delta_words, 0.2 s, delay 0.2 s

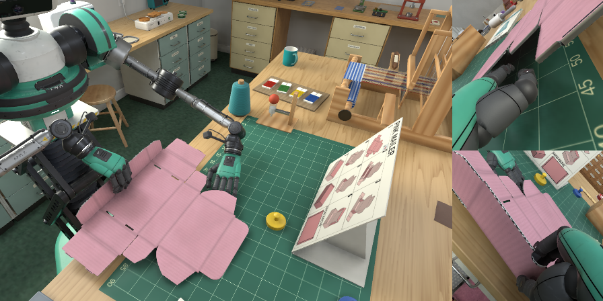R -293 639 608, 5 100 -1, 98 -5 -18, 0, tips 17 42 122, 21 57 125, 5 52 125, -12 49 121, -27 53 109. L 5 764 691, -6 97 -25, 22 26 94, 45, tips 53 -88 74, 27 -143 97, 4 -153 102, -17 -145 97, -40 -122 87. Base. Camera 1615, 2 64 77, 100 -3 0

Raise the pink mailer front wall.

R left 1 down 30 tipnear 1 ccw 1 tipright 1t499515493i499489496m500495498r500500500l500500500 L right 5 up 5 near 2 tipaway 0 open 1t500500500i500500500m500500500r500500500l500499499 B500500500
